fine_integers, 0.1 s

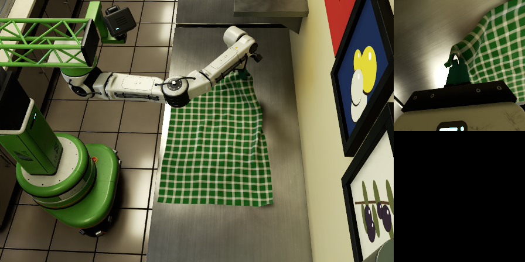R 951 177 1021, 19 -1 -98, -23 -97 -3, 2. Camera 871 -966 2339, -7 54 -84, 100 6 -5
95070,17681,102130,-30938,3735,-2963,244

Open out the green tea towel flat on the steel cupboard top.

92516,15394,104945,-30268,6781,-2430,266
